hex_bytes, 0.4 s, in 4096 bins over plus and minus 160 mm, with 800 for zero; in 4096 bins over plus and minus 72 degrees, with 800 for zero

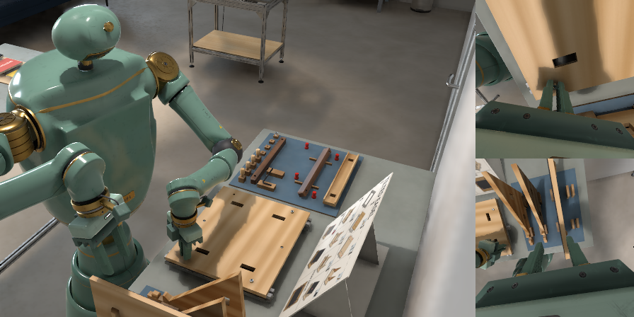R -224 723 696, 23 97 -12, -40 -2 -92, 45. L -120 987 978, -1 100 0, 57 1 -82, 9. Base. Camera 1037, 1 56 83, 100 -2 0

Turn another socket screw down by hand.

8008008008008008009767FF8078057FF802806C91800800800
